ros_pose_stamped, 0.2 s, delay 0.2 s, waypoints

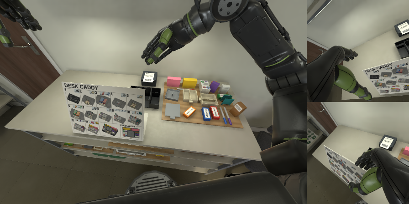R 429 -38 439, -27 73 -63, 95 11 -28, 48, tips 15 16 125, 21 78 125, 4 80 125, -12 80 122, -27 82 109. L 467 284 513, 0 0 -100, -100 0 0, 96, tips 15 12 123, 21 -106 124, 4 -106 125, -13 -107 122, -28 -104 102. Base. Head -8 50. Camera 100 -10 616, 63 -9 -77, -14 -99 0
right_pose: {position: {x: 0.4289, y: -0.0380, z: 0.4388}, orientation: {x: -0.643, y: -0.635, z: -0.176, w: 0.390}}
right_gripper: {position: 0.0478}
right_thumb: {thumb_x: 0.0151, thumb_y: 0.0160, thumb_z: 0.1245}
right_index: {index_x: 0.0210, index_y: 0.0781, index_z: 0.1254}
right_middle: {middle_x: 0.0040, middle_y: 0.0795, middle_z: 0.1254}
right_ring: {ring_x: -0.0125, ring_y: 0.0799, ring_z: 0.1218}
right_little: {little_x: -0.0272, little_y: 0.0816, little_z: 0.1092}
left_pose: {position: {x: 0.4672, y: 0.2841, z: 0.5128}, orientation: {x: 0.707, y: -0.707, z: 0.000, w: 0.001}}
left_gripper: {position: 0.0960}
left_thumb: {thumb_x: 0.0150, thumb_y: 0.0120, thumb_z: 0.1231}
left_index: {index_x: 0.0211, index_y: -0.1056, index_z: 0.1242}
left_middle: {middle_x: 0.0040, middle_y: -0.1062, middle_z: 0.1253}
left_ring: {ring_x: -0.0126, ring_y: -0.1069, ring_z: 0.1215}
left_little: {little_x: -0.0281, little_y: -0.1044, little_z: 0.1022}
base: {forward: 0.0000, left: 0.0000, turn_left: 0.000}
head: {pan: -0.139, tilt: 0.874}

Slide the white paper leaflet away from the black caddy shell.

right_pose: {position: {x: 0.4169, y: -0.0411, z: 0.4197}, orientation: {x: -0.641, y: -0.485, z: -0.274, w: 0.528}}
right_gripper: {position: 0.0495}
right_thumb: {thumb_x: 0.0153, thumb_y: 0.0145, thumb_z: 0.1242}
right_index: {index_x: 0.0210, index_y: 0.0790, index_z: 0.1252}
right_middle: {middle_x: 0.0040, middle_y: 0.0788, middle_z: 0.1253}
right_ring: {ring_x: -0.0125, ring_y: 0.0803, ring_z: 0.1217}
right_little: {little_x: -0.0272, little_y: 0.0818, little_z: 0.1091}
left_pose: {position: {x: 0.4674, y: 0.2839, z: 0.5128}, orientation: {x: 0.707, y: -0.707, z: 0.000, w: 0.001}}
base: {forward: 0.0001, left: 0.0006, turn_left: 0.000}
head: {pan: -0.138, tilt: 0.872}
